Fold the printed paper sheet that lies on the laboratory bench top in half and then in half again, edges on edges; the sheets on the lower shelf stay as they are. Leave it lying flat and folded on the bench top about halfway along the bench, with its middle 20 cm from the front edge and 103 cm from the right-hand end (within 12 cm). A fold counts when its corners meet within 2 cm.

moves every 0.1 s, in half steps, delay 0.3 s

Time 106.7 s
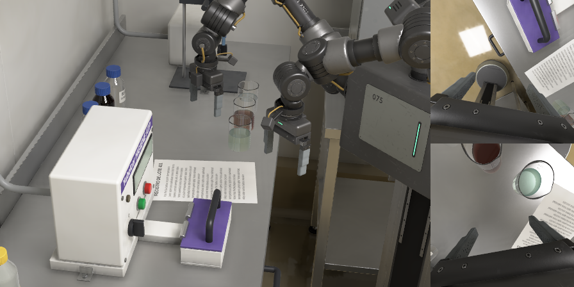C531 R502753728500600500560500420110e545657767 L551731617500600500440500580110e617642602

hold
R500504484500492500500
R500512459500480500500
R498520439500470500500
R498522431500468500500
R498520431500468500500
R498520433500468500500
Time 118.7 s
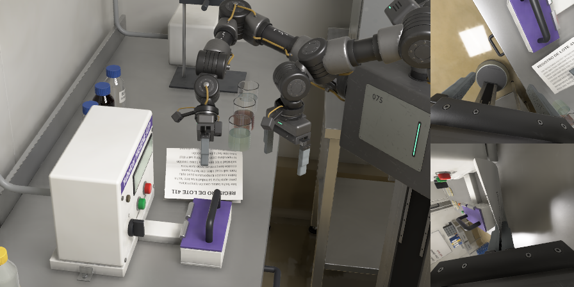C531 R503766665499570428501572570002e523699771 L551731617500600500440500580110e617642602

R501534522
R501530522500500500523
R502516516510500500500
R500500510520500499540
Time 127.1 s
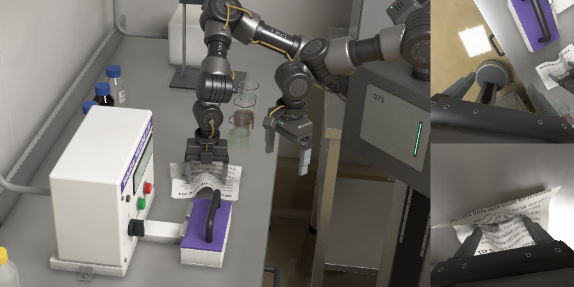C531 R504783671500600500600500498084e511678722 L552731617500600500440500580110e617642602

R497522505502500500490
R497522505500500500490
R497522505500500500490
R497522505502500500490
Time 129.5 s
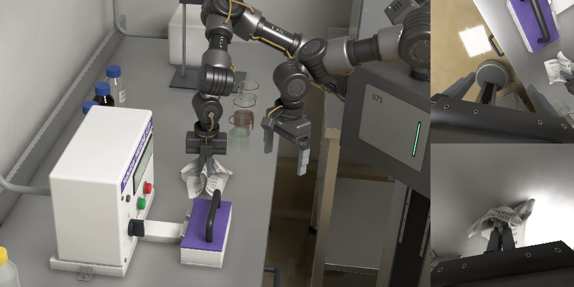C531 R504777672500600500600500498005e513674723 L551731617500600500440500580110e617642602

R500504500500500500505 L500500500
R500512500
R500520500500500500514
R500522500
R500522500500500500508
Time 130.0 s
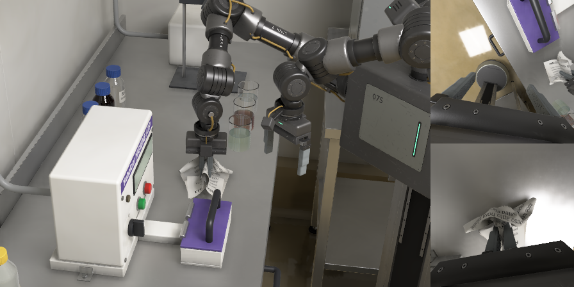C531 R504777672500600500600500498008e513674723 L551731617500600500440500580110e617642602

R502522500
R502520500500500500540
R502512500500500500540
R500512502500500500540
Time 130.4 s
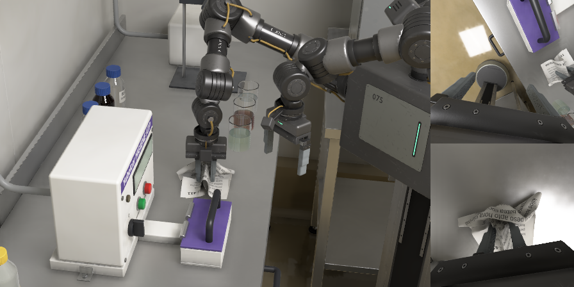C531 R504782672500600500600500498030e511677722 L551731617500600500440500580110e617642602

R499512502500500500540
R499512502500500500540
hold
hold
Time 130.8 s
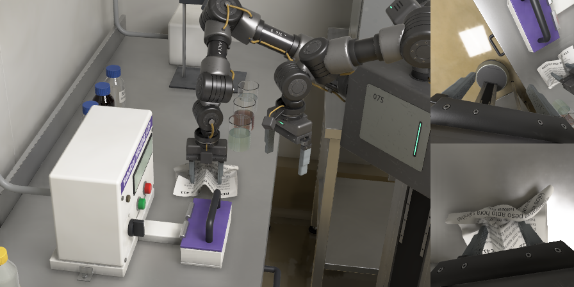C531 R504783671500600500600500498070e511677722 L552731617500600500440500580110e617642602

hold
hold
hold
R500488502
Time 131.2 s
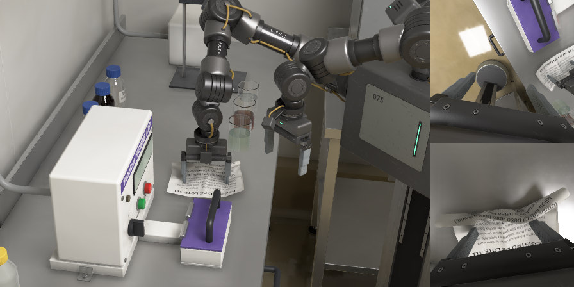C531 R504783671500600500600500498108e511677722 L551731617500600500440500580110e617642602

R500466502
R500450500500496500497
R502446500500488500494
R501450496500476500500
R499456494500468500495
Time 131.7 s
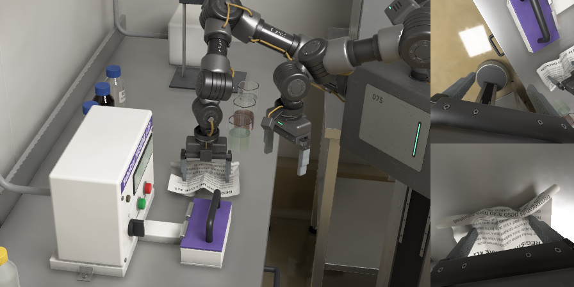C531 R504781672500600500600500498110e512675723 L551731617500600500440500580110e617642602

R499464494502462500500
R499470496500462500493
R500480498500462500500
R502488500500460500492
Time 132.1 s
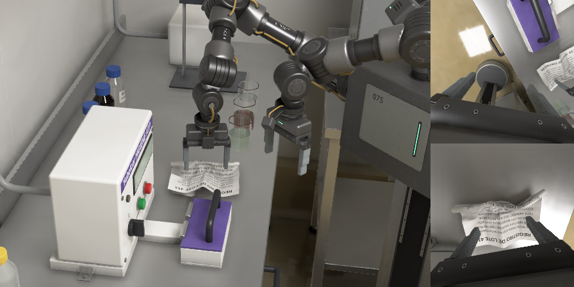C531 R504770671500600500599500512099e516669724 L551731617500600500440500580110e617642602

R502496500500460500500e501498498
R500498498500460500492
R500500498500462500500e495510503
R500500500500462502493e491516506
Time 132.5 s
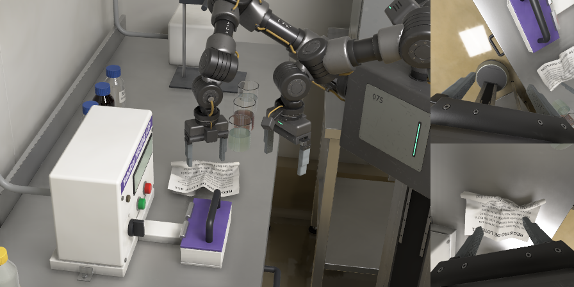C531 R504765671500600500592500539084e518665724 L551731617500600500440500580110e617642602

R500500500500462500500
R500498500500460500492
R500498500500460500500
R500498500500462500492
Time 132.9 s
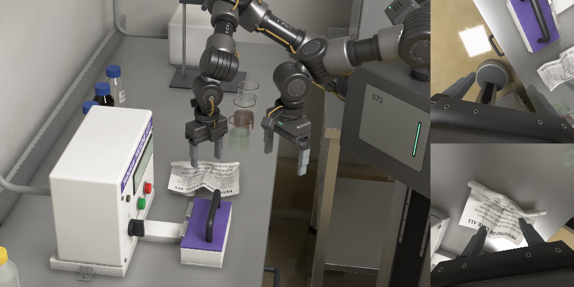C531 R504765670500600500580500560069e517667724 L551731617500600500440500580110e617642602

R500498500500462500500
R500498500500460500493
R500498500500460500500
R502498500500462500492
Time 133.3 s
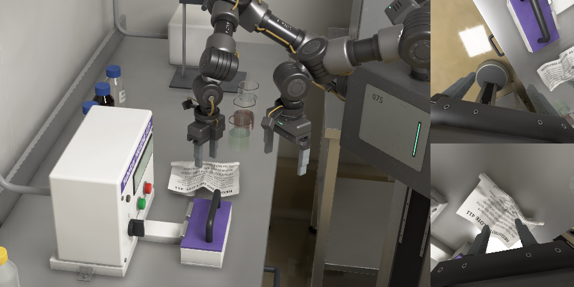C531 R504765670500600500558500582053e517666724 L551731617500600500440500580110e617642602

R502498500500462500500e500500502
R500498500500462500492
R500500500500462500500e495510505
R500500500500464500500e492514508
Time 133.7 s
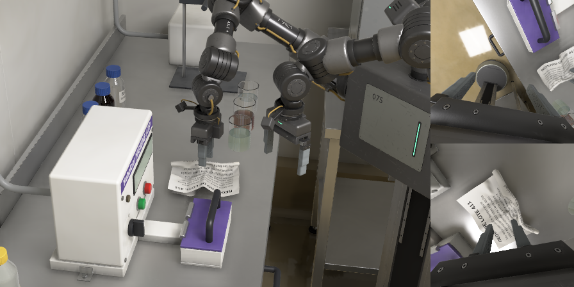C531 R503764670500600500533500594038e518665724 L551731617500600500440500580110e617642602

R500500500500476500500
hold
hold
hold
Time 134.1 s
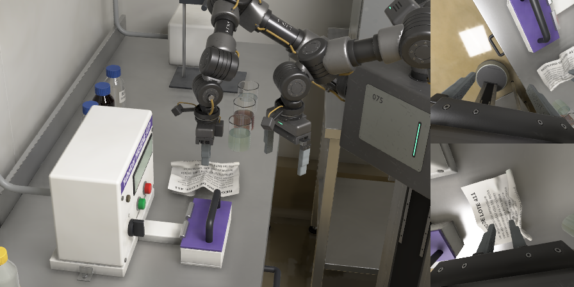C531 R504764670500600500510500600030e517667725 L551731617500600500440500580110e617642602

R474512502515500501495
R446524505529500501491e484518415
R431534504537500499500e469556405
R438534500533500498500e458592428
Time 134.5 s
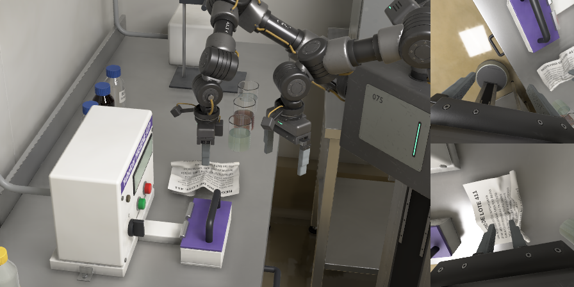C531 R503764670500600500503500600030e517667725 L551731617500600500440500580110e617642602

R462538505522500499500e465586455
R483538506e476562477
R497538505504500501500
R502536501
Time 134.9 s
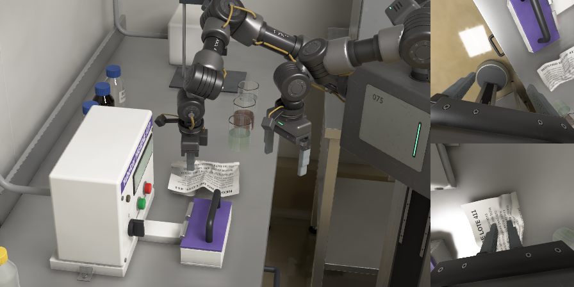C531 R493769671500598519502481598021e511677709 L551731617500600500440500580110e617642602

R502536500
R500524500
R500512502498500500500
hold
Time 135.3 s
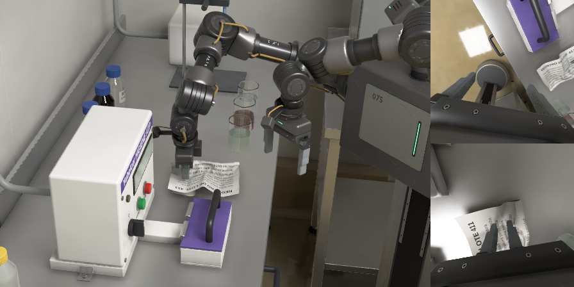C531 R490778672501597526502474596021e508686706 L551731618500600500440500580110e617642602

hold
hold
hold
hold
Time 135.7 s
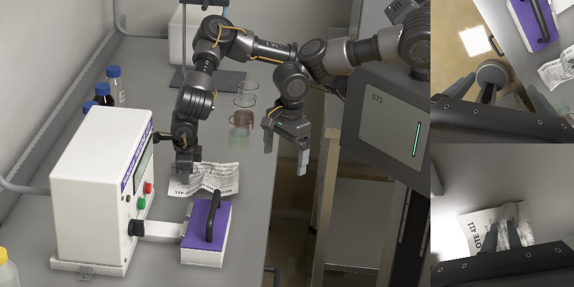C531 R490781672501597525502475597021e507688706 L551731617500600500440500580110e617642602

R500502498490500500500e501490522
R500504498480500501500e502482545
R500508500482500500500
R500512502490500500510e501496522
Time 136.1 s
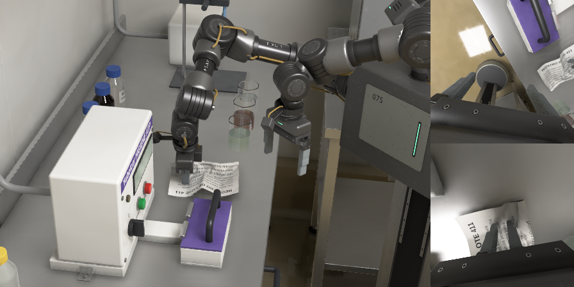C531 R490781672501597525502475597021e507688706 L551731617500600500440500580110e617642602

R501512504e501498512
R500508510498500500521e501498512
R499508513
R497510515500500498509
